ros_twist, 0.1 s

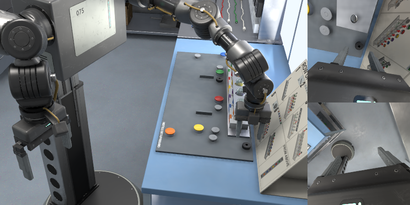R 394 -488 318, 0 0 -100, 0 -100 0, 110. L 672 130 74, 0 0 -100, 91 41 0, 61. Base. Camera 935 -886 915, -44 69 -58, 84 54 0

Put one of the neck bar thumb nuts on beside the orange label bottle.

right_twist: {linear: {x: 0.000, y: 0.000, z: 0.000}, angular: {x: 0.00, y: 0.00, z: 0.00}}
right_gripper: {position: 0.110}
left_twist: {linear: {x: -0.003, y: -0.002, z: -0.046}, angular: {x: 0.00, y: 0.00, z: 0.00}}
left_gripper: {position: 0.061}
cmd_vel: {linear: {x: 0.000, y: 0.000}, angular: {z: 0.00}}
